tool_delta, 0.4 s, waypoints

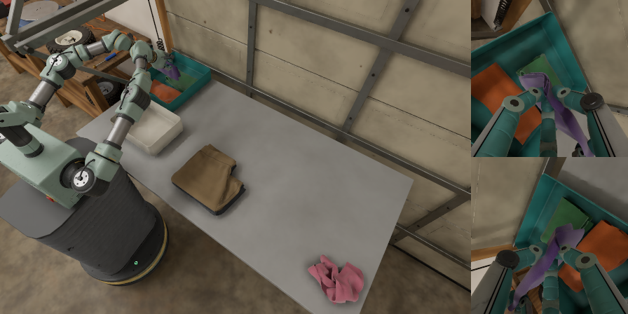R -361 906 1218, 32 73 61, -47 68 -56, 0, tips 0 -11 148, 5 5 147, -4 5 148. L -466 906 1296, 41 73 55, 44 -68 59, 0, tips 0 12 148, 5 -5 148, -4 -5 148. Base. Camera 1959, 0 83 56, 100 0 0

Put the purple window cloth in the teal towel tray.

R503488544519497500499t500513493i488490492m512490491 L499513545479500500501t500486493i486510490m514511490 B500500500
